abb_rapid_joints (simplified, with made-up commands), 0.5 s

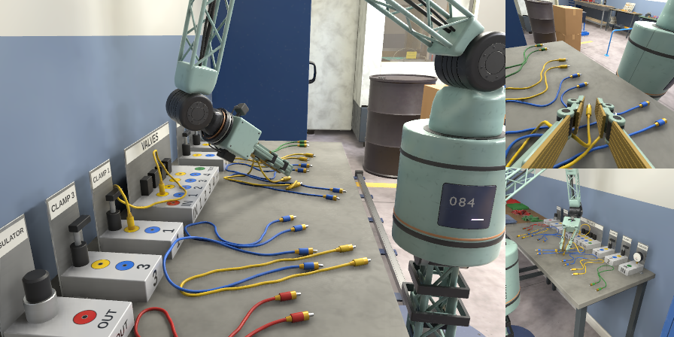R joints 70 53 112 -23 68 -7, 71 -477 898, -60 56 -57, 68 73 1, 26. Torso joints 155. Camera 1160 -372 1249, -94 -16 -31, -17 99 -1
MoveAbsJ [70.0,53.4,112.0,-23.3,68.4,-7.3], v10, fine, tool0;
g_MoveTo 25.7;
Set_torso [155.0];

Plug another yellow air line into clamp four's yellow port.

MoveAbsJ [69.2,54.9,112.4,-24.6,66.5,-6.3], v50, fine, tool0;
